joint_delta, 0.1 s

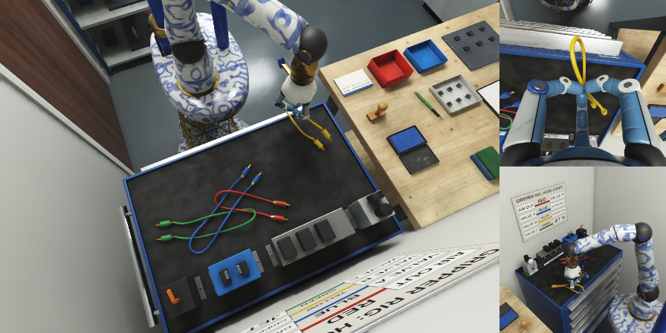R joints 12 14 50 103 -12 68 -24, 407 209 74, 1 -1 -100, 41 91 0, 3, tips 0 -8 132, 10 5 134, -9 4 134. Torso joints 490. Base. Camera 767 -82 786, -33 13 -94, 40 92 -1

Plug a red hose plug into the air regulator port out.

R551496510532500476340497t500504497i491495494m509496494
